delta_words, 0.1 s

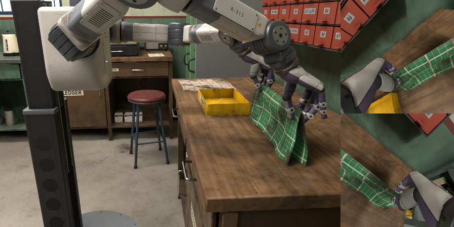R 330 247 706, 0 100 0, 100 0 7, 0, tips 16 30 124, 20 44 123, 7 45 124, -12 47 122, -27 88 110. L 309 248 981, 0 100 0, -100 0 -7, 0, tips 17 -49 120, 20 -63 127, 5 -65 123, -13 -60 122, -27 -61 109. Base. Camera 1236, 0 32 95, 100 1 0

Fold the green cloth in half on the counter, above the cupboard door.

R right 27 up 24 tipaway 0t503528489i499487494m498494496r500501500l500501500 L right 31 up 24 away 1 cw 1t502482491i500522492m500501500r500501500l500501500 B500500500
